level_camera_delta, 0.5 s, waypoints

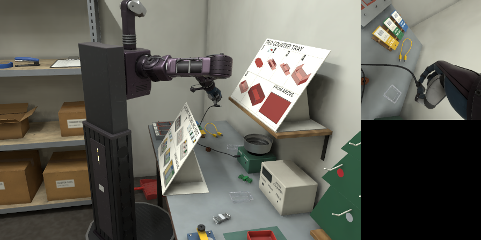R 195 468 1447, 40 88 -26, 25 17 95, 2, tips 11 28 91, 17 47 92, 6 38 53, -8 36 46, -18 35 43. Base. Camera 705, 0 35 94, 100 -1 0

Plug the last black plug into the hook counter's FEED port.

R501500500500500500498t502508496i501492495m500500500r500500500l500500501 B459460515
